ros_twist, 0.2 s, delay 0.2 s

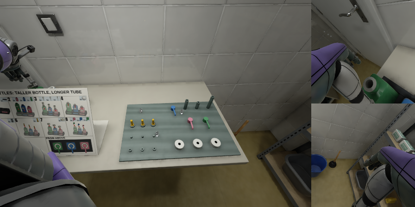R 439 -400 408, 0 0 -100, 100 0 0, 96, tips 15 -12 123, 21 106 124, 4 106 125, -13 107 122. L 148 873 189, 0 0 -100, 25 -97 0, 72, tips 15 12 123, 15 -106 124, 7 -43 74, -10 -41 66. Base. Head 37 46. Camera 133 49 558, 56 42 -72, 60 -80 0

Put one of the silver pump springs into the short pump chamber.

right_twist: {linear: {x: 0.000, y: 0.000, z: 0.000}, angular: {x: 0.00, y: 0.00, z: 0.00}}
right_gripper: {position: 0.096}
right_thumb: {thumb_x: 0.000, thumb_y: 0.000, thumb_z: 0.000}
right_index: {index_x: 0.000, index_y: 0.000, index_z: 0.000}
right_middle: {middle_x: 0.000, middle_y: 0.000, middle_z: 0.000}
right_ring: {ring_x: 0.000, ring_y: 0.000, ring_z: 0.000}
left_twist: {linear: {x: 0.137, y: -0.158, z: 0.018}, angular: {x: 0.02, y: -0.02, z: -0.21}}
left_gripper: {position: 0.056}
left_thumb: {thumb_x: 0.000, thumb_y: -0.047, thumb_z: 0.006}
left_index: {index_x: 0.000, index_y: 0.042, index_z: 0.008}
left_middle: {middle_x: 0.000, middle_y: 0.000, middle_z: 0.000}
left_ring: {ring_x: 0.000, ring_y: 0.000, ring_z: 0.000}
cmd_vel: {linear: {x: 0.000, y: 0.000}, angular: {z: 0.00}}
head: {pan: 0.00, tilt: 0.00}
